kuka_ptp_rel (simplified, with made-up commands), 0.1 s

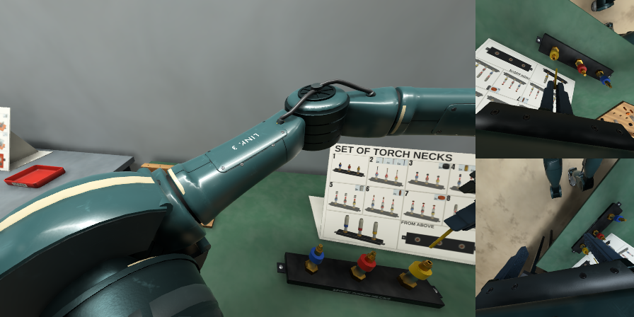R joints 114 48 -67 118 -53 115 -97, 300 -185 341, 0 0 -100, 0 100 0, 110. L joints 107 -4 -91 61 -83 102 -61, 508 -44 239, 11 15 -98, -82 58 0, 7. Torso joints 378. Base. Head 50 32. Camera 87 68 488, 55 65 -53, 77 -64 0

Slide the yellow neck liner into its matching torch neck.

L: PTP_REL {A1 -0.56, A2 -0.20, A3 -0.27, A4 0.01, A5 -0.32, A6 -0.49, A7 0.18}
L: GRIP(0.0)
